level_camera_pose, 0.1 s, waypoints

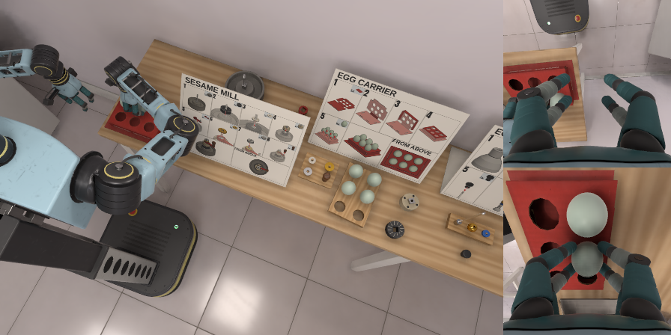R -406 1179 647, 0 100 0, 35 0 94, 28, tips 18 -22 131, 19 22 131, -19 24 131, -19 -23 131. L -580 1088 618, 0 100 0, -89 0 45, 46, tips 19 31 131, 19 -32 132, -19 -31 131, -19 31 131. Base. Camera 1235, 0 95 33, 100 0 0
R399795412500600500535500594028t500500500i500500500m500500500r500500500 L355772405500600500411500545046t500500500i500500500m500500500r500500500 B500500500

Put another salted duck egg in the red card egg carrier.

R399795412500600500535500594048t500488500i500511500m500511500r500489500 L355772405499600500410499544046
